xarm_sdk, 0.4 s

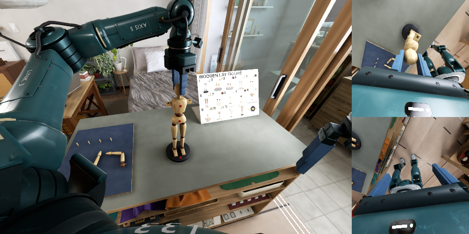R 326 -133 363, 0 0 -100, 0 -100 0, 110. L 480 260 352, 1 -1 -100, -48 -88 0, 33. Base. Head 31 38. Camera 103 45 571, 67 41 -62, 52 -86 0
right.set_servo_cartesian([326.4, -132.9, 363.0, -179.9, 0.0, 0.0])
right.set_gripper_position(850)
left.set_servo_cartesian([480.2, 259.7, 352.4, 179.8, -0.4, -28.5])
left.set_gripper_position(255)
base.move(0.0, 0.0, 0.0)
head.move(31.2, 38.4)

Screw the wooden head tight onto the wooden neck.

right.set_servo_cartesian([326.4, -133.0, 363.0, -179.9, 0.0, 0.0])
left.set_servo_cartesian([480.1, 259.8, 350.3, 180.5, -0.5, -79.2])
left.set_gripper_position(1)
